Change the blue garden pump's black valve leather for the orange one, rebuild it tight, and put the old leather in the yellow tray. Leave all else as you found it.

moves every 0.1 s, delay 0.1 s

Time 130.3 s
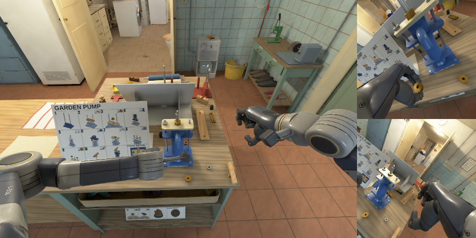C542 R554598339482595525472470591020t517522606i517571608m506543574r490540566l479539560e627588256 L484652338499600499523500403020t515474624i524439626m506439625r490457556l478458551e412592298 E500543

L514540507e519518501
L511532505e515514501
R499499498 L507524502e511510500
L504518501e507507499
L502515500e505507498
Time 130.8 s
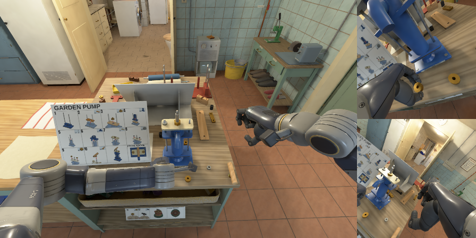C543 R554598339482595525472470591020t517522606i517571608m506543574r490540566l479539560e627589256 L490671340499600499523499403020t515474624i524439626m506439625r490457556l478458551e421601298 E500543

L501513500e503506498
L499511499e502504498
L499506498e501502499
hold
hold
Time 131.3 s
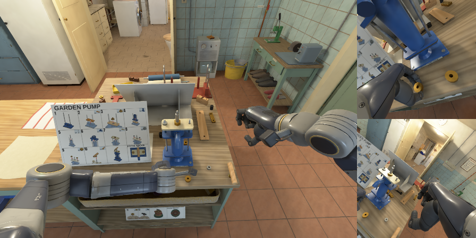C543 R554598339482595525472470591020t517522606i517571608m506543574r490540566l479539560e627588256 L491676340500600500523500403020t515474624i524439626m506439625r490457556l478458551e423603298 E500543

hold
Lt502485496i499510497m500506498
Lt500496499i500502499m500501499
Lt500501500i500499500m500499500
Lt500502500i499497500m500498500
Lt500503500i499497500m500497500
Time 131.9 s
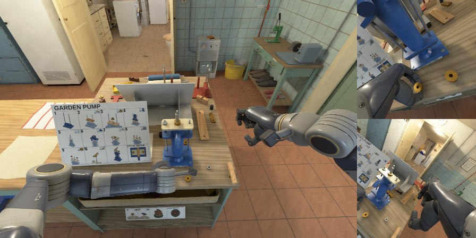C543 R554598339482595525472470591020t517522606i517571608m506543574r490540566l479539560e627588256 L491676340500600500523500403022t514475624i524438626m506438626r490457556l478458551e423604298 E500543

Lt500505500i499493500m500493500r500500501l500500501
Lt501509500i500487500m500488500r500502504l501502503
Lt501506500i500490500r500501503l500501503
Lt500502500i500494499r500502506l501502505
Lr500500504
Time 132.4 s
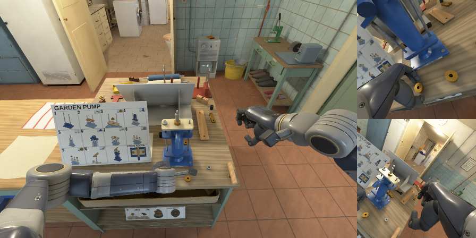C543 R554598339482595525472470591020t517522606i517571608m506543574r490540566l479539560e627588256 L491676340500600500523500403042t515483624i524426626m506427626r490459559l478460553e423603298 E500543

Lt500498500r500500504l500500503
Lr500500502l500500502
L499496499r500500502l500500502
L499487499r500500502
L498479499r500500502
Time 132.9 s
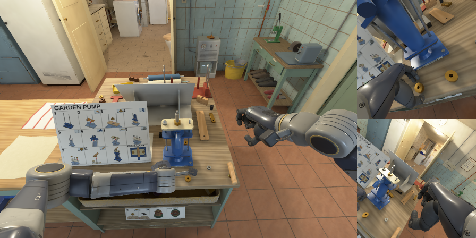C543 R554598339481595525472470591020t517522606i517571608m506543574r490540566l479539560e627588256 L491676340500600500523500403042t515482624i523424625m506425626r490459564l478460558e423603298 E500543

L495473498r500501501l501500501e491488503
L490469495t500501500i500499500m500499499r500501501e486486502
L485463493e481484499
L483457491t500502500m500498500e479481498
L483452492e479479498
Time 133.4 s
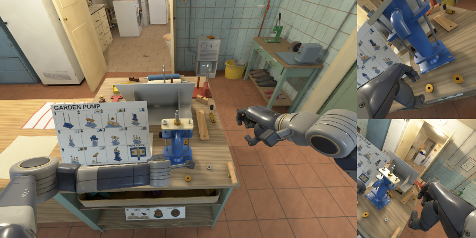C543 R554598339481595525472470591020t517522606i517571608m506543574r490540566l479539560e627588256 L487660339500600500523500403043t515482624i523424625m506424625r490460566l479461559e416597298 E500543

L485450495500501500500e482477499
L488450501500503500500e485474501
L491451508500505500500e489473502
L494451513499507500500e490474502
L496452517499509500500e493474502
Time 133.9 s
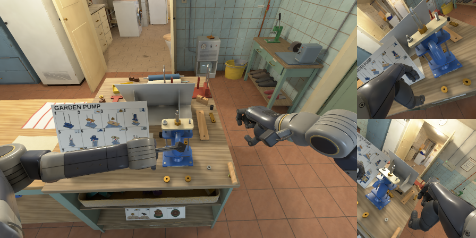C542 R554598339481595525472470591020t517522606i517571608m506543574r490540566l479539560e627588256 L480634339500600500519500402045t515484624i523423625m506423625r490460566l479461560e407584298 E500543

L499453520500509500500e495475503
L502458525501508500500e502477506
L509470534500505500500e511483512
L515483541500503500500e522491517
L518494540e525496517
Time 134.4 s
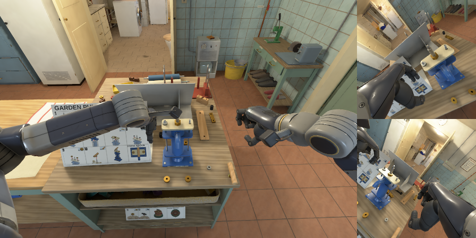C542 R554598339482595525472470591020t517522606i517571608m506543574r490540566l479539560e627589256 L481611352500600500505500400045t515484624i523423625m506423625r490460566l479461560e408571301 E500543

L517500534e524496515
L513501525
L508500515
L503500506
hold
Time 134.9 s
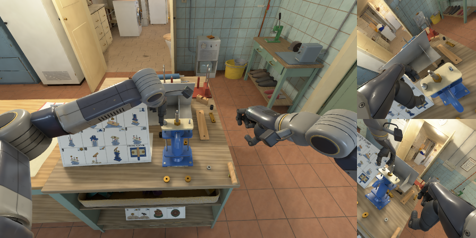C543 R554598339482595525472470591020t517522606i517571608m506543574r490540566l479539560e626588255 L488610369500600499503499400045t515484624i523423625m506423625r490460566l479461560e418569308 E500543

hold
hold
Li500499500
Lt500504501i499494502m500506497
Lt500514501i497484501m499522485
Lt500523500i495476500m499532465
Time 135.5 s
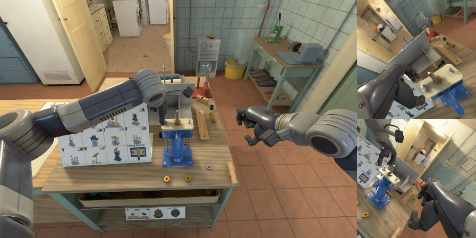C543 R554598339482595525472470591020t517522606i517571608m506543574r490540566l479539560e627588256 L489610369500600500504500400048t515486625i523419626m506426624r490460566l479461560e419569308 E500543

Lt500524498i494478497m500525457
Li494487497m501512466
Lm501502486
Lm501501494
Lm500500497
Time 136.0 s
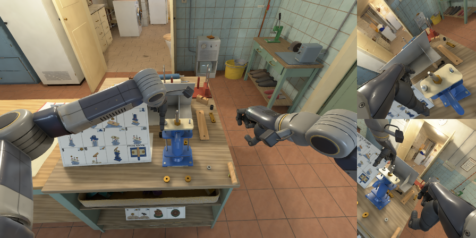C543 R554598339482595525472470591020t517522606i517571608m506543574r490540566l479539560e627588256 L489610369500600500504500400071t515511623i515395624m506456578r490460566l479461560e419569308 E500543

L499501499t500490501i500506501
L500507499t500485501i500512502
L501511499t500485499i500512501
L500507499t500489494i500512494
Lt501489487i500511490
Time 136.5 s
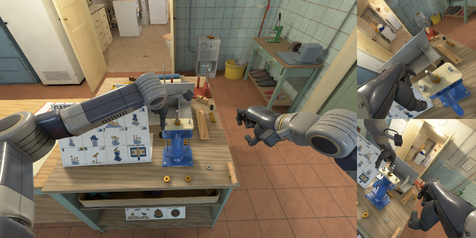C543 R554598339482595525472470591020t517522606i517571608m506543574r490540566l479539560e627588256 L489613369500600500504500400049t515496624i515407626m506456575r490460566l479461560e419571308 E500543

L499500498t501490485i501512483
Lt501490488i501511487
Lt501488493i501510492
L499501499t500494499i499499501
L500507499500500499500t500496499i500503499m500500498r500500499l500500499
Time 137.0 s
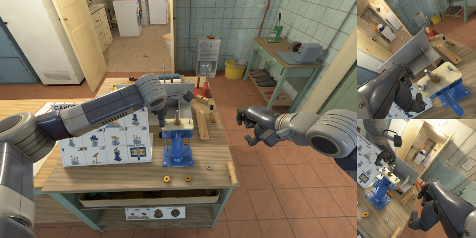C543 R554598339482595525472470591020t517522606i517571608m506543574r490540566l479539560e627588256 L489613369500600500504500400023t516480607i516426608m506456575r490460566l479461560e419572308 E500543

L500513499i501505499m500500499r499500500l500501500
L500514499r499500500
L500512499t501499500m500500501r500500501l500500501
L500506499t501500500i500500501
Lt500498499i500502499m500500499r501500499l500500499
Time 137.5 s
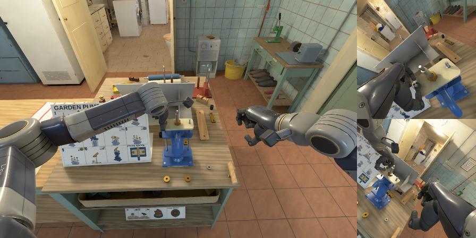C543 R554598339482595525472470591020t517522606i517571608m506543574r490540566l479539560e627588256 L489620369500600500504500400019t517477607i517431607m506456574r490460566l479461560e419575307 E500543

Lt500498500i500501500m500500501r500500499l501500500
Lt500499499i500503499m500500499l500500499
Lt500499500i500500501m500500501r500500501l500500501
L500500499
L500501499
L499502499
L499502498
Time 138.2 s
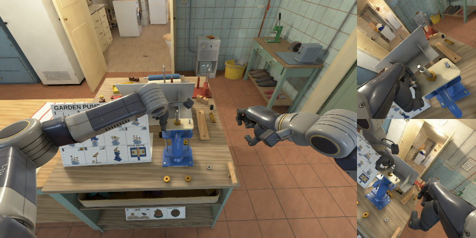C543 R554598339482595525472470591020t517522606i517571608m506543574r490540566l479539560e627588256 L490620369501600500504500400016t517475606i517431608m506456574r490460566l478461560e419576307 E500543

L499501498
L499501498t501496500i501505500
L499501499
Li500505500
Lt500497500i500505500
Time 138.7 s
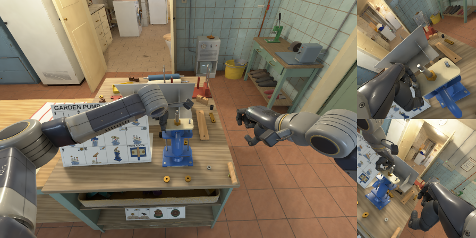C543 R554598339482595525472470591020t517522606i517571608m506543574r490540566l479539560e627588256 L489621369501600500504500400011t518472606i518436607m506456574r490460567l479461560e419576307 E500543

hold
Lt500498500i501504500
Lt500501500i500501500r500500499l500500499
L500501498t500498499i500503499m500500497r500500497l501500497
Lt500498498
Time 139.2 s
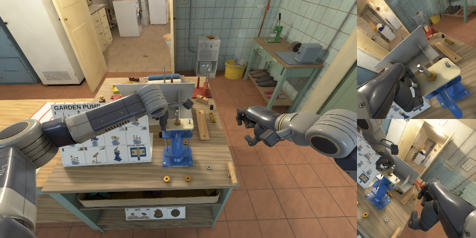C543 R554598339482595525472470591020t517522606i517571608m506543574r490540566l479539560e627588256 L489621369501600500504500400008t517471606i518438607m506456574r490460566l478461560e419576307 E500543

Lt501496499i501504499m500500497r500500497
L499501499m500500497r500500497l501500497
Lt500497499m500500497r500500497
Li500504499m500500497r500500497
Lm500500497r500500497l500500498
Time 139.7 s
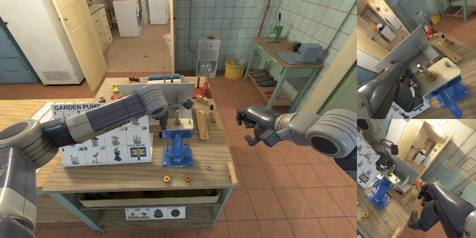C542 R554598339482595525472470591020t517522606i517571608m506543574r490540566l479539560e627588256 L489621370501600500504500400007t518469606i518439607m506456569r490460561l479461555e419576307 E500543

hold
Lm500500497r500499498l500499498
hold
L499499498
L499493498m500499498r499499499l500499499
L499487499
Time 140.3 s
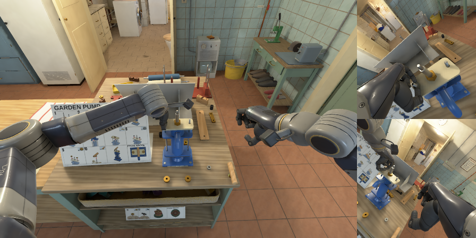C543 R554598339482595525472470591020t517522606i517571608m506543574r490540566l479539560e627588256 L489620369501600500504500400006t518469606i518438608m506456565r491459558l479460553e419576307 E500543

L499484499
L498483496500499500500i501505498r500499499l500499499
L494481488500495500500
L489483478500490500500e494491498
L486491470500486500500e493493497
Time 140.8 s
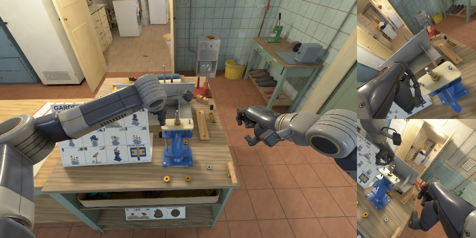C543 R554598339481595525472470591020t517522606i517571608m506543574r490540566l479539560e627588255 L488612366501600500509500400007t518469606i518438608m506455563r490458557l478458551e418573307 E500543

L485499465500483501500e493498497
L483506462500483501500
L483515464500485500500
L487532473499491500500
L492546481e493523491
